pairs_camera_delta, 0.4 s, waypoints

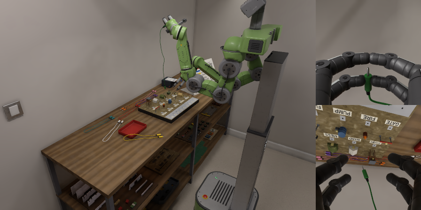R 153 -151 1723, -53 63 58, -38 44 -82, 60, tips 18 -38 147, 18 38 147, -18 38 147, -18 -38 147. L 69 -541 1455, -22 -53 82, 47 67 57, 0, tips 18 6 130, 18 -4 130, -18 -11 128, -18 11 128. Base. Camera 921, 0 -89 -47

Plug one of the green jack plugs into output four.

R: position x=+0 y=+0 z=+0 grip=-1 thumb thumb_x=+0 thumb_y=+0 thumb_z=+0 index index_x=+0 index_y=+0 index_z=+0 middle middle_x=+0 middle_y=+0 middle_z=+0 ring ring_x=+0 ring_y=+0 ring_z=+0 | L: position x=+57 y=-9 z=+74 rotation rx=-0.2 ry=+11.3 rz=+5.5 grip=+1 thumb thumb_x=+0 thumb_y=-6 thumb_z=-4 index index_x=+0 index_y=+11 index_z=-7 middle middle_x=+0 middle_y=+8 middle_z=-4 ring ring_x=+0 ring_y=-8 ring_z=-4 | base forward=+0 left=+0 turn_left=+0.0
